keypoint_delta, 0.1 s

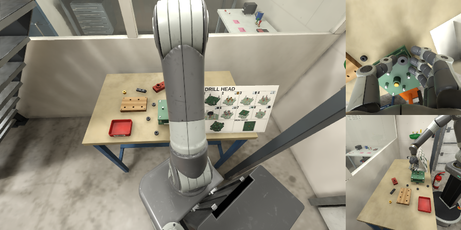R 45 668 599, 0 100 0, 84 0 -54, 31, tips 0 -28 176, 30 26 178, 0 26 178, -30 25 178. Base. Head -36 55. Camera 795, 0 82 57, 100 0 0

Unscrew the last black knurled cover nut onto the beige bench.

R499500500515500520485500480t500500500i500500500m500501500r500499499 B500500500
